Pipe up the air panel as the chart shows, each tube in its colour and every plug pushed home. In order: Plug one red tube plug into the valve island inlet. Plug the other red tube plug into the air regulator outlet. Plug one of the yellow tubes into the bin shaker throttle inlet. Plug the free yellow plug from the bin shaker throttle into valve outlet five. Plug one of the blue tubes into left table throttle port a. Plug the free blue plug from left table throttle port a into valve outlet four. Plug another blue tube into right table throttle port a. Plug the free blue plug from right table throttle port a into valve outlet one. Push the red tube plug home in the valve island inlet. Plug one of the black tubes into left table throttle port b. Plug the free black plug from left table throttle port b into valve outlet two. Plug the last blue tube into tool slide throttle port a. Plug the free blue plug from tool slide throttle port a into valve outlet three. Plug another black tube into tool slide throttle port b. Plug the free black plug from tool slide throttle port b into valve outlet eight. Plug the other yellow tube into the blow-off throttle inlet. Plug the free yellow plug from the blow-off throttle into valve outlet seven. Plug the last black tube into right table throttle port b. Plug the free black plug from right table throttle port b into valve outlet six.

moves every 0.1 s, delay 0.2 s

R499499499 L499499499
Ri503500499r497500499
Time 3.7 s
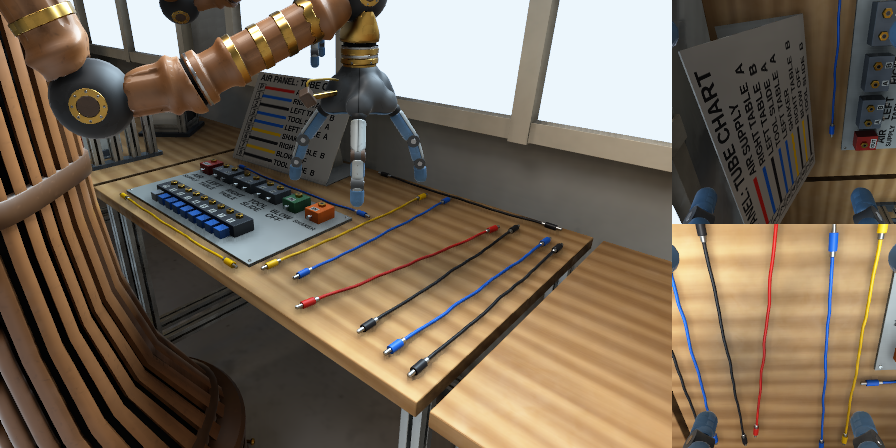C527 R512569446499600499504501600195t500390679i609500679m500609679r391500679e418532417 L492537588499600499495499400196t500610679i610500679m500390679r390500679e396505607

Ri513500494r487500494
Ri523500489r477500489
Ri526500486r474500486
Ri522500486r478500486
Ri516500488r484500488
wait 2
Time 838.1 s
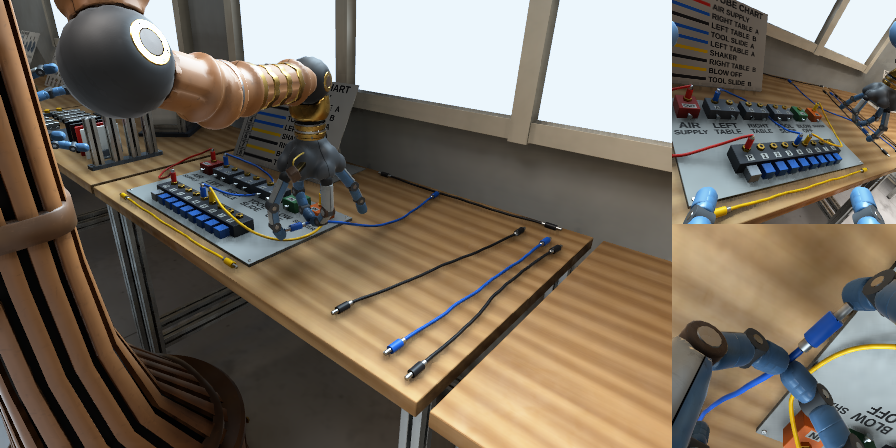C527 R491604468500600500447500585000t500491666i573499681m500510666r379500674e447515376 L337564543598498518504405468196t500610679i610500679m500391679r391500679e287495455

hold
hold
hold
hold
hold
hold
Ri492501500
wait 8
Ri508500500
hold
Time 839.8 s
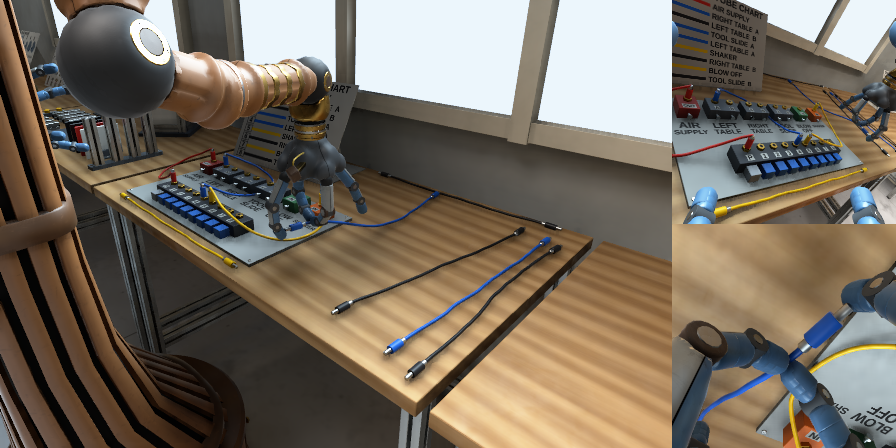C527 R491604468500600500447500585000t500491666i571500681m500510666r379500674e447515376 L337564543598498518504405468196t500610679i610500679m500391679r391500679e287495455

Ri508500500
Ri508500499
Ri508500499
Ri508500499
Ri508500499
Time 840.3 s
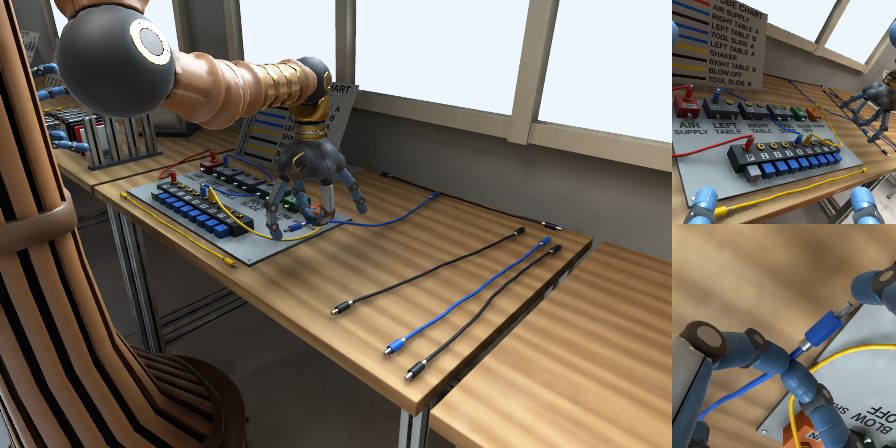C527 R491604468500600500447500585000t500491666i581500681m500510666r379500674e447515376 L337564543598498518504405468196t500610679i610500679m500391679r391500679e287495455

Ri508500499
Ri507500499
Ri505500499
hold
hold
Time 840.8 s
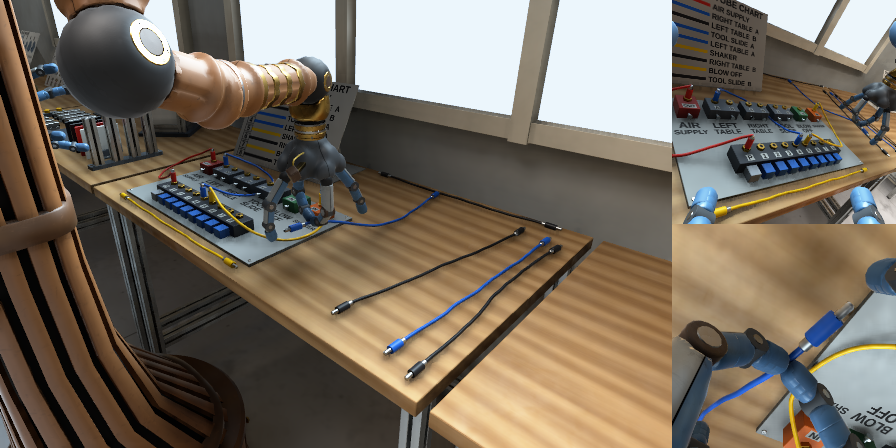C527 R491604468500600500447500585000t500491666i593500679m500510666r379500674e447515376 L337564543598498518504405468196t500610679i610500679m500391679r391500679e287495455

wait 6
Ri507500499r497500498
Ri508500498
Ri508500498
Ri508500498r497500498
Ri508500498r497500497
Ri508500497r496500497
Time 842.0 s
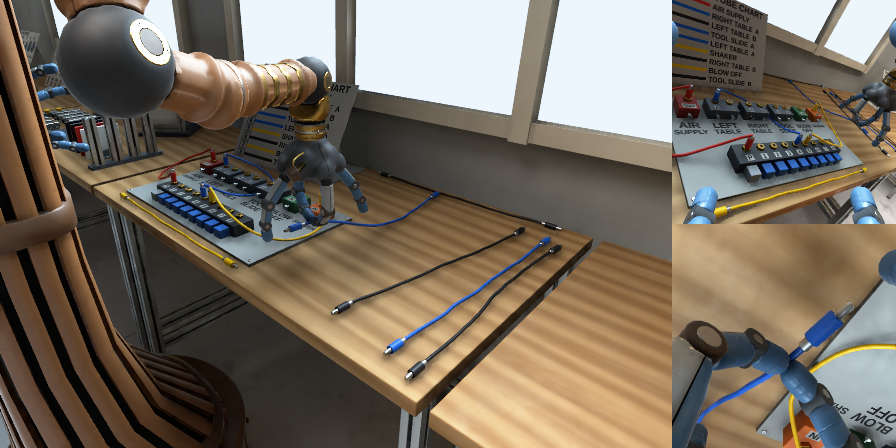C527 R491604468500600500447500585000t500491666i602500677m500510666r376500673e447515376 L337564543598498518504405468196t500610679i610500679m500391679r391500679e287495455

Ri508500497r495500497
Ri508500497r494500496
Ri508500497r494500496
Ri508500497
Ri508500496r495500496
